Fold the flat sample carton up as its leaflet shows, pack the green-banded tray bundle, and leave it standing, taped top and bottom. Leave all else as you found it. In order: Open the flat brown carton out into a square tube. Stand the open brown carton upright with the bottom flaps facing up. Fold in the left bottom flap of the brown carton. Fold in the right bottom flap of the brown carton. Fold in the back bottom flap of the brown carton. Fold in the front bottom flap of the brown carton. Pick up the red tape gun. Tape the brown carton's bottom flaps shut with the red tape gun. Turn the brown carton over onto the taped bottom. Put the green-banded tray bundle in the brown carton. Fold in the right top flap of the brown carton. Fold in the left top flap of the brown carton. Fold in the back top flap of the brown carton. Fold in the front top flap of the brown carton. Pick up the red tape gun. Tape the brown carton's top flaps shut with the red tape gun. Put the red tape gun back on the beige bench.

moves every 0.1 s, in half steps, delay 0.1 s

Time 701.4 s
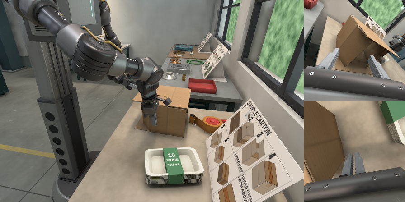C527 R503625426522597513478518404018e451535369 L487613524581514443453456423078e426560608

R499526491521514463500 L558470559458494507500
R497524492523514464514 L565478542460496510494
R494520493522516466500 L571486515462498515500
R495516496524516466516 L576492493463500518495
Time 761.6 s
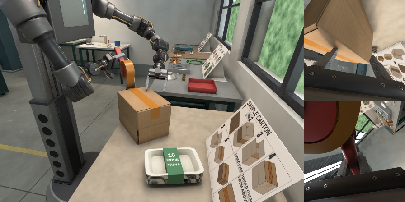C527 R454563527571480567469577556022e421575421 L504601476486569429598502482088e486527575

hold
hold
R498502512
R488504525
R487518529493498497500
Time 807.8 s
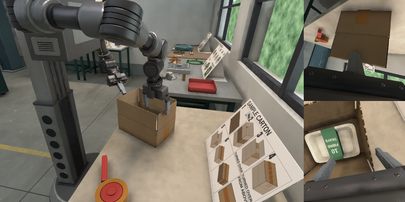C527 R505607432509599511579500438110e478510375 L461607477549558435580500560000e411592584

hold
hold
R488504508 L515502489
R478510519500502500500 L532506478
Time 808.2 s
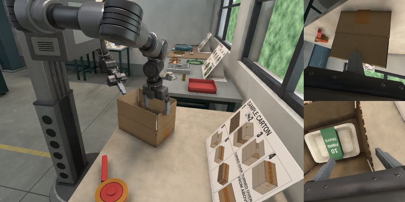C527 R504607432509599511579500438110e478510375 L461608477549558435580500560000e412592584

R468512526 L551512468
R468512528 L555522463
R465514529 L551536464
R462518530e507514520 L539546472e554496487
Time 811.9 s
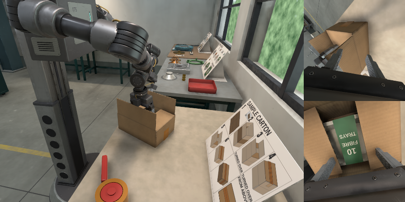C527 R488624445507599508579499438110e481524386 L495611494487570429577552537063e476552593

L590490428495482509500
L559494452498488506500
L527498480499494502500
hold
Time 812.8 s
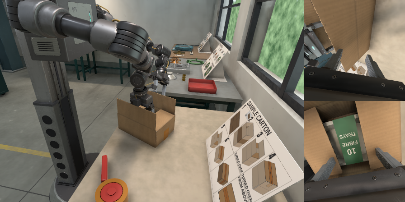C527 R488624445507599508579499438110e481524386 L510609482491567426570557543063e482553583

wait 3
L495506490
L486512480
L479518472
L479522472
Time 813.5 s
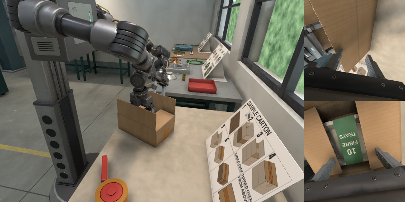C527 R488624445507599508579499438110e481524386 L508611479491567426570557543063e481555581

L477530470
L476538469
L476546469e494522476
L479550472
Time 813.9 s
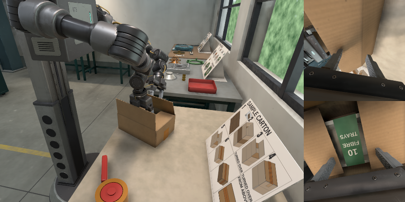C527 R487626446508599510579500438110e480526386 L504616474490566425570558542064e480559578

L484552481
L491552490
L497548497
L496544499505500498487
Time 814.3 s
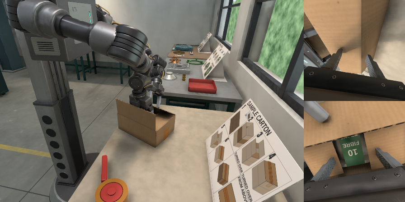C527 R487626446509599510579499438110e480526385 L502624471490566425570558542064e478563574

L494532498
L494522500
L497512501
hold
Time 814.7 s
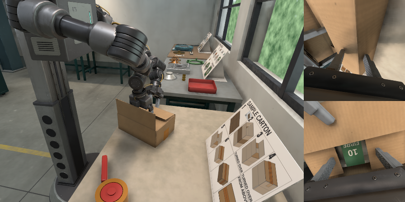C527 R487626446509599510579499438110e480526385 L501627470490566426570558542052e478564573

hold
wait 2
R499468497
R496428494
R494400493
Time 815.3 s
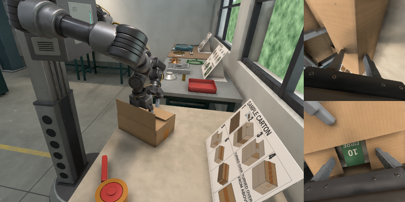C527 R487623445509599511579500438110e480522384 L501627470490566426570558543052e478564573

R491398495
R490402492503498499500
R487412489503498497500e495430474
R477436476512498492500e477452444
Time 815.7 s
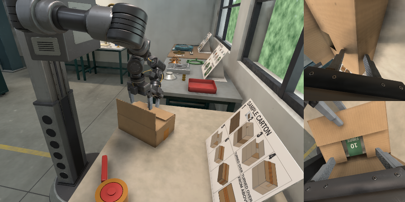C527 R485603444510599512579500438110e480508380 L501627470491566426570558543052e478564573

R466464461520500486500e455490405
R455488446526500482500 L497508501503502499500
R452502441530500479500
R463528451524500483500
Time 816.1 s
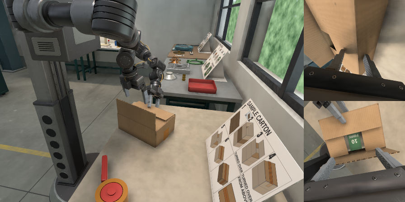C527 R478597437519595525579500439110e468510358 L501627470490566426570558542052e478564573

R476550469515500489500
R495550492
R509534510
R522518526
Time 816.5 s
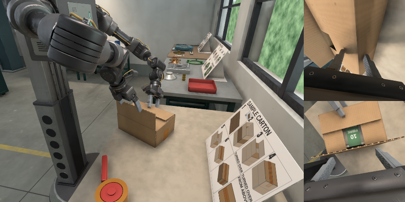C527 R474604431526591533579500439110e458522349 L501627470490567426570557542052e478564573

R528512539
R530518544
R533526547
R532540545e528528545
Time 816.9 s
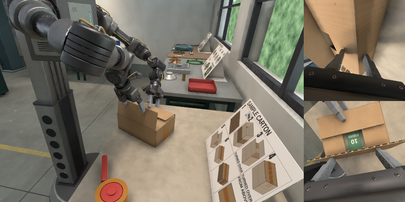C527 R479608438525591533579500439110e464525356 L501627470490566426570557542052e478564573

R532548540
R522558526
R514562514
R506562502
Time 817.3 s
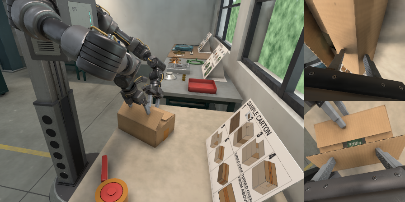C527 R484616445526591534579500439110e466532362 L501627470490566426570557542052e478564573

R500556494500500500500
R495540490
hold
hold
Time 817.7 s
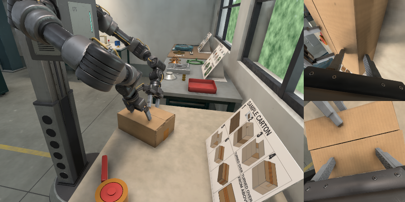C527 R485624445527590534579500439110e464537362 L501627470490566426570557542052e478564573

hold
R497484497 L505488510503500499512
R495456496 L511468517
R488430487497500501500 L520450527503502499500
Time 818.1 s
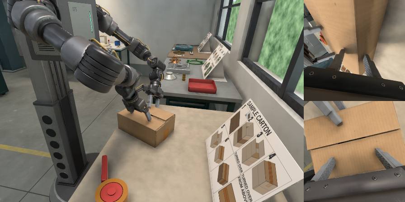C527 R485622445526590534579500439110e465534362 L501625471491567426570557543059e478563575

R480424473499502502500e505432476 L516444525501504498514
R489452457500512511500e493448469 L504442512496510488500
R503490448503522520500e482472469 L483444493494518476516
R508516447504530523500e477492470 L476454480497520469500
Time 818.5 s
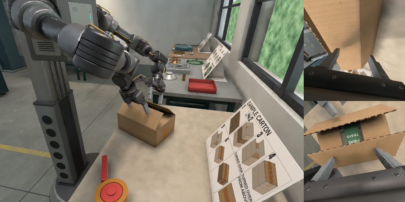C527 R482611439524591533576503435110e464525356 L503615474490566426575554539085e480558579

R503520448505534521494 L478466479501516464514
R494518450503536520500 L481476482504514463500
R488514453504536519489 L482478485506512462504
R483512457504536519500 L485478483506512462500
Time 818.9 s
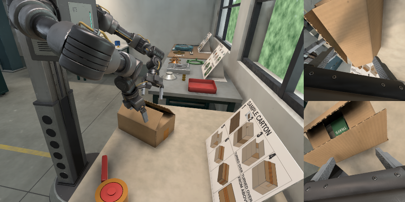C527 R483614429518593531558515420101e459525351 L499608470499568427589534530110e481557580

R483514457502538516495 L485480483507512460500
R482514459502536516500 L486482482509512461500e511494489
R482514459502536516496 L487484484507510464500
R481512460502538516500 L492488488505508476500
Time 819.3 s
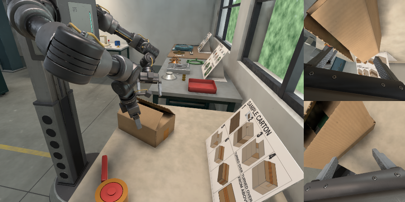C527 R479617421515595529535523409090e453526345 L496604467512571430597507524110e482556578

R481512460502538516495
R479510460502536516500
R479510460502536516495
R480510458502536516500
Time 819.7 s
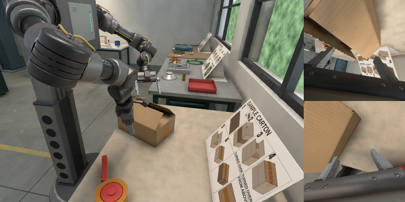C527 R475619413511595527508527404080e447526341 L495603466515571431598500521110e483556577

R480510458502536516495
R480510458501536515500e475492482
R480510458501538515495
R481508460502538516500
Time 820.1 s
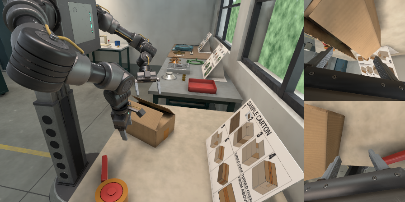C527 R471621405508596526481527406070e441525337 L495603466515571431598500521110e483556577

R479508460502538516495
R479508460502536516500
R477510459500536517496
R475510458500536517500
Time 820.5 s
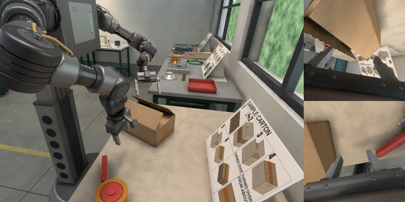C527 R467622397504596526455525414061e435525333 L495603466515571431598500521110e482556577

R477508461501536515500
R477508461502538516500
R477508461502538516500
R475508460501538515500
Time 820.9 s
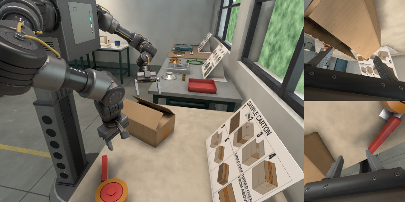C527 R463624389500596527432520429061e429524330 L495603466515571431598500521110e482556577

R476506463501536515500
R476504463501536515500
R477504461501536515500
R475504460501538515500
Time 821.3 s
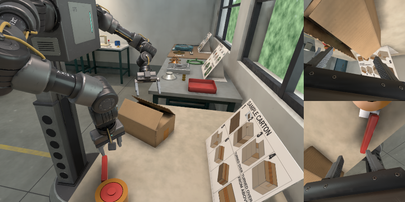C527 R458625382497596528415512448061e422523327 L495603466515571431598500521110e482556577

R475504460501538515500
R474504462501536515500
R474504466501534515500
R483502478500522511500
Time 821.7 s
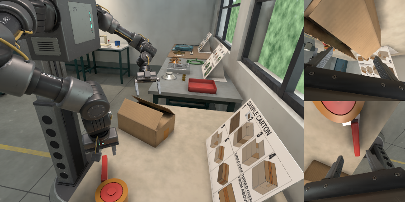C527 R453626374494595529404503471061e416522325 L495603466515571431598500521110e482556577

R493500491500510504500
hold
hold
hold
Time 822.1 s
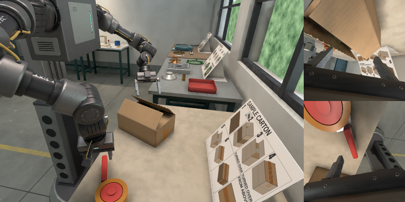C527 R451626372493595530402500479061e415522325 L495603466515571431598500521110e482556577

hold
L497500501
R501500503
hold
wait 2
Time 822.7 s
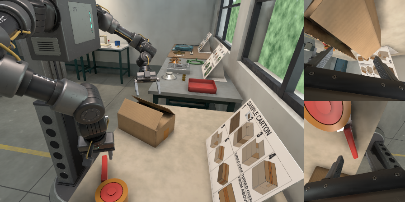C527 R452626372493595530402500478061e415522325 L495603466515571431598500521110e482556577

R500530504e519510507
R503560508500498500500
R505576508
R505572504500498500500
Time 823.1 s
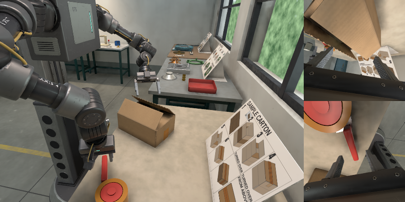C527 R452634373493595530403500478061e420526327 L495603466515571431598500521110e482556577

R503564503
R502556501
R499546502
R497538501
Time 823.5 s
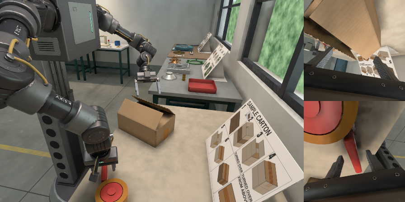C527 R453646374493595530403500477061e424534331 L495603466515571431598500521110e482556577

R497520501
R500508500
hold
hold
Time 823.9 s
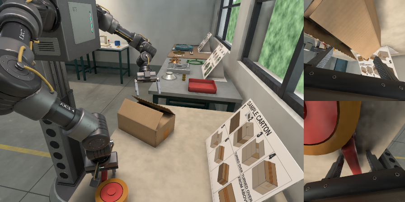C527 R453650374493595530403500477061e425535331 L495603466515571431598500521110e482556577

hold
R500500500500500500460
R500500500500500500460
R500500500500500500460
hold
R499498502500500500460
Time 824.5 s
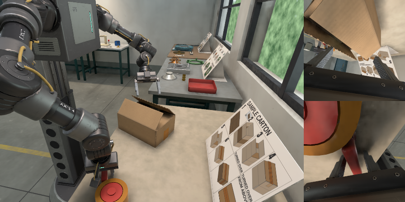C527 R453650374493595530403500477032e425535331 L495603466515571431598500521110e482556577

R499498502500500500468
hold
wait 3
R500494500 L500494500
R500482500e504480500 L500482500e503482499
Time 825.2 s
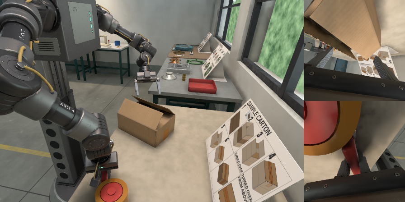C527 R452650374493595530403500477022e424535331 L495603466515571431598500521110e482556577

R500464500e503462499 L500464500e503466499
R503448499e499450497 L499448502e503452499
R500442500e495448496 L497446501e503450499
R500444500496500499500e497448497 L497448501e503452499
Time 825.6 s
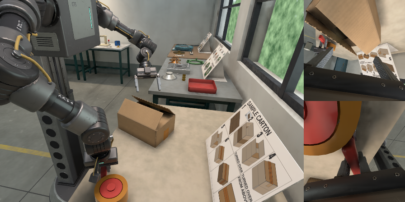C527 R453641374492595531403500477022e425527331 L495594466515571431598500521110e483548577

R500450500e499452497 L498454499e501456498
R501456498496500499500e500456500 L500458500e500458500
R501468498e503462503 L500470500e496464500
Le494478500
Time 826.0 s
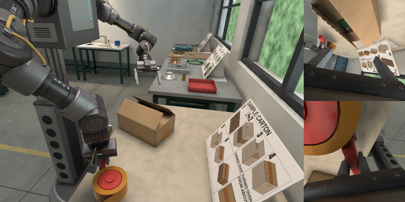C527 R453633374493595530403500477022e425518331 L495586466515571431598500521110e483539577

hold
R500498500496500499500
hold
hold
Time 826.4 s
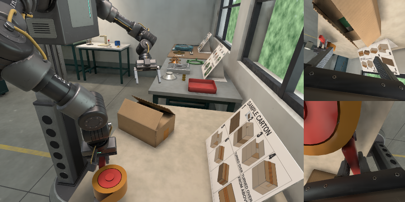C527 R453633374493595530403500477022e425518332 L495586466515571431598500521110e482538577

R527478524512506496500 L487526484
R555460547526514493500 L473554466
R576450559534516490500 L461572452500498500500
R577450560534518490500 L464570454
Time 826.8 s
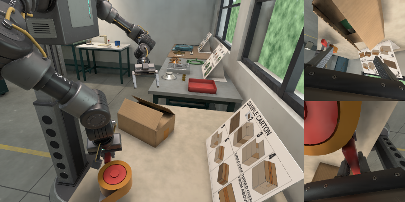C527 R461627381498590544401506484022e425517331 L491594460515571431598500521110e479546572

R577448560536518490500 L475568471
R576446558536516490500 L487564489
R577446556536516490500 L496564500
R575446555534516490500 L499560504498500499495
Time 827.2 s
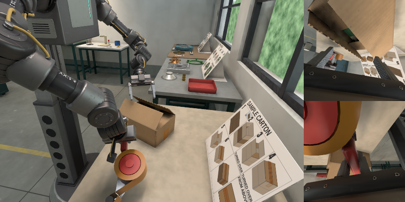C527 R476617392509575565401514498022e427519333 L487608456515571431598500522110e473554568

R573446554536516490500 L502556505
R572444552536516490500 L502552501500500500486e488516493
R569444548536516490500 L500550500e491514490
R570442547537516489500 L498548499502500501492
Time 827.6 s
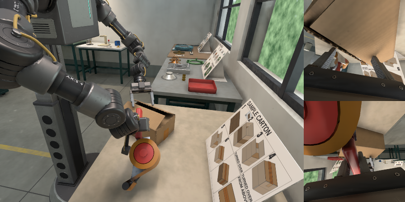C527 R490607403521556581402518513022e428524335 L488617456515570430598500522096e470557567

R570442547537516489500 L499544504
R568444546537516489500 L496540505
R569446544537516489500 L498534506
R569450542537516489500 L500530506
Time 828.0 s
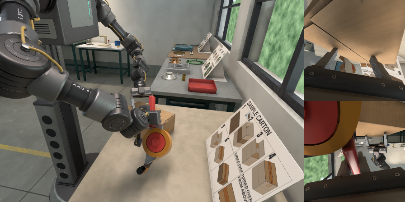C527 R504596411533531589406520528022e429531339 L487623456515570430598500521088e468560566

R568450539535516488500 L500524506
R566448539535516488500
R568448535537516487500
R565448536537516487500
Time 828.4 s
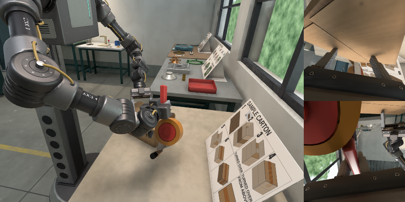C527 R517586419543505590411519542022e431542347 L488623456516569429598500522088e467560566

R563450537537516489500
R562448539537518489500
R556450537537518489500
R549452534534516490500
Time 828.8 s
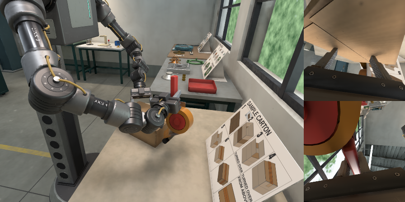C527 R528576426552479583418513555022e433553359 L488623456516569429598500522088e467560566

R533468521522512493500
L498524506
hold
R502500501500500500500
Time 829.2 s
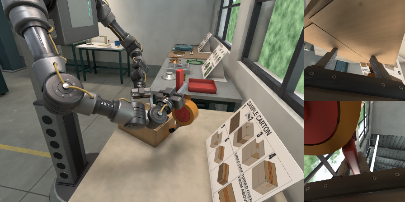C527 R532572429556470577421510561022e434557365 L488623456516569429598500522088e467560566

hold
R502518507502498501500
R498552512
R489562517
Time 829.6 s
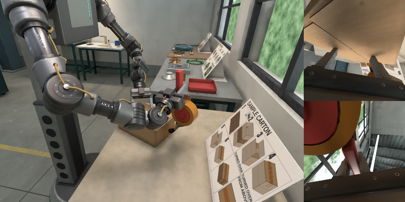C527 R531576429555469578421509560022e434559368 L488623456516569429598500522088e467560566

R481538522
R476510523
R473500524
R478496517
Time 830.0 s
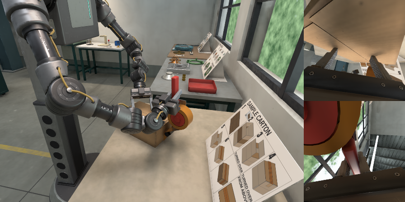C527 R527581434555469577421509560022e432562370 L488623456516569429598500522088e467560566

R487492512e494496489
R495482507
R499466504
R499452504503500503500
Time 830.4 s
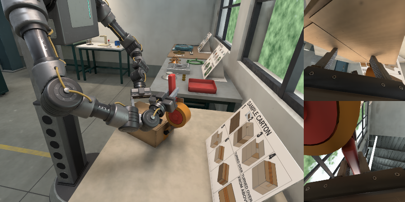C527 R525578435555469578421512560022e431560367 L488623456516569429598500522088e467560566

R493446508500498500500
R481450516498498495500
R466462527492500488500
R449478542489500485500
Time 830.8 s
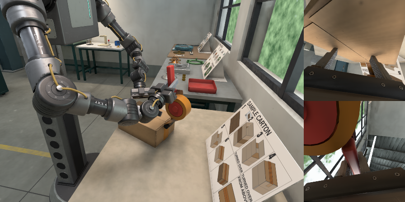C527 R522568438553469579422519559022e429557361 L488623456516569429598500522088e467560566

R431492555488500482500
R417502564486498482500 L500512511
R412508567490498487500 L505486515506498502500
R414514567492498493500e473512498 L522470532
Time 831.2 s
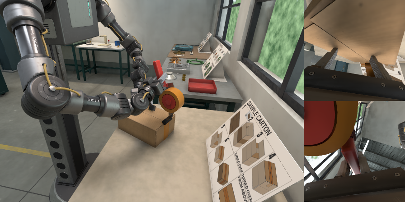C527 R508567449549471582426536557022e425556358 L488623457516570430598500522088e468560567

R415518564493500491500e475514503 L545460554
R416518562493498491500e476514506 L558478578
R416516562492498493500e475516510 L562500589
R413516563492498493500e474520511 L548520575
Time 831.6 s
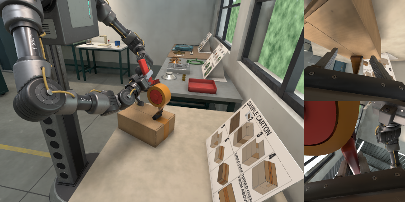C527 R492568461546472584430547554022e420559358 L497618470516571431597500523088e471553577

R409518563491500490500e475522516 L529530546
R406522566490500487500e474526522 L511536517
R402522569490498487500e474528528 L503536503
R401524573490498487500e472532532 L499528497
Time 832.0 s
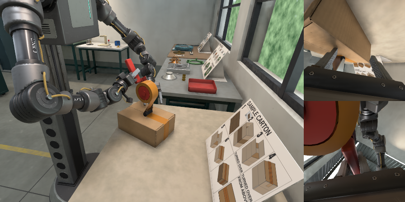C527 R474571474544474586435558550022e416563362 L501623476515570430597501522088e470552579

R401522571490498487500e470532533 L498526499
R409524568492500488500e471532536
R417522564493498491500e470532540
R421522564493498491500e471532540
